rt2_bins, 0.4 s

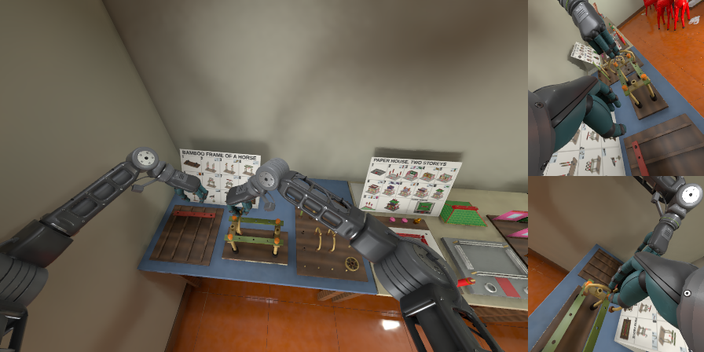R 530 115 306, -1 -1 -100, 0 100 -1, 6, tips 15 35 124, 24 57 125, 6 56 125, -10 42 58. L 579 307 282, 0 1 -100, -9 100 1, 36, tips 15 -21 125, 24 -72 125, 6 -72 125, -10 -40 66. Base. Camera 237 7 855, 64 6 -76, 9 -100 0

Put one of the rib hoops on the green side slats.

0 127 133 107 128 128 128 255 128 128 128 128 128 128 128 128 128 128 128 128 128 128 128 128 128 128 159 128 128 128 128 128 128 128 128 128 128 128 128 128 128 128
